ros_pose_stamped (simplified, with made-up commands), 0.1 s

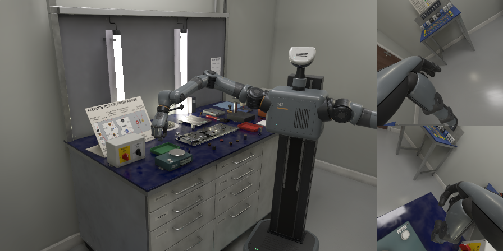R 553 -531 175, 1 1 -100, 98 19 1, 18, tips 17 23 108, 26 70 109, 6 44 75, -13 40 66. L 405 451 327, 0 0 -100, -100 0 0, 96, tips 17 13 122, 29 -106 123, 6 -107 125, -18 -107 121. Base. Camera 1716 332 733, -81 -49 -32, -52 85 0
right_pose: {position: {x: 0.5526, y: -0.5310, z: 0.1745}, orientation: {x: -0.637, y: -0.770, z: -0.005, w: 0.001}}
right_gripper: {position: 0.0178}
right_thumb: {thumb_x: 0.0170, thumb_y: 0.0227, thumb_z: 0.1076}
right_index: {index_x: 0.0261, index_y: 0.0700, index_z: 0.1086}
right_middle: {middle_x: 0.0056, middle_y: 0.0440, middle_z: 0.0748}
right_ring: {ring_x: -0.0131, ring_y: 0.0404, ring_z: 0.0663}
left_pose: {position: {x: 0.4050, y: 0.4513, z: 0.3268}, orientation: {x: -0.707, y: 0.707, z: -0.001, w: 0.000}}
left_gripper: {position: 0.0960}
left_thumb: {thumb_x: 0.0169, thumb_y: 0.0127, thumb_z: 0.1219}
left_index: {index_x: 0.0291, index_y: -0.1060, index_z: 0.1235}
left_middle: {middle_x: 0.0056, middle_y: -0.1069, middle_z: 0.1246}
left_ring: {ring_x: -0.0180, ring_y: -0.1070, ring_z: 0.1210}
base: {forward: 0.0000, left: 0.0000, turn_left: 0.000}

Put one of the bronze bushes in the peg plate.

right_pose: {position: {x: 0.5527, y: -0.5311, z: 0.1742}, orientation: {x: -0.637, y: -0.770, z: -0.005, w: 0.002}}
right_thumb: {thumb_x: 0.0172, thumb_y: 0.0222, thumb_z: 0.1078}
right_index: {index_x: 0.0261, index_y: 0.0701, index_z: 0.1085}
right_middle: {middle_x: 0.0056, middle_y: 0.0442, middle_z: 0.0743}
right_ring: {ring_x: -0.0132, ring_y: 0.0403, ring_z: 0.0663}
left_pose: {position: {x: 0.4052, y: 0.4515, z: 0.3264}, orientation: {x: -0.707, y: 0.707, z: 0.000, w: 0.000}}
base: {forward: -0.0103, left: 0.0001, turn_left: -0.033}
